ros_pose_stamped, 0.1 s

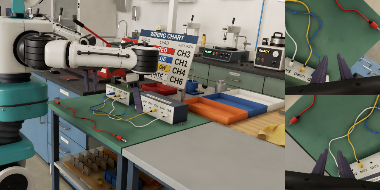R 491 -208 81, 19 -16 -97, 68 73 1, 30. L 499 190 79, 19 15 -97, -66 75 -1, 30. Base. Camera -318 -1102 471, 65 71 -26, 75 -66 6
right_pose: {position: {x: 0.4913, y: -0.2080, z: 0.0807}, orientation: {x: 0.362, y: 0.924, z: -0.043, w: 0.118}}
right_gripper: {position: 0.0297}
left_pose: {position: {x: 0.4992, y: 0.1898, z: 0.0786}, orientation: {x: -0.350, y: 0.929, z: 0.037, w: 0.116}}
left_gripper: {position: 0.0297}
base: {forward: 0.0000, left: 0.0000, turn_left: 0.000}

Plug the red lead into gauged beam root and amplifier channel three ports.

right_pose: {position: {x: 0.4636, y: -0.2183, z: 0.0806}, orientation: {x: 0.433, y: 0.893, z: -0.053, w: 0.110}}
left_pose: {position: {x: 0.4705, y: 0.2015, z: 0.0796}, orientation: {x: -0.421, y: 0.899, z: 0.048, w: 0.109}}
base: {forward: -0.0002, left: 0.0000, turn_left: 0.000}
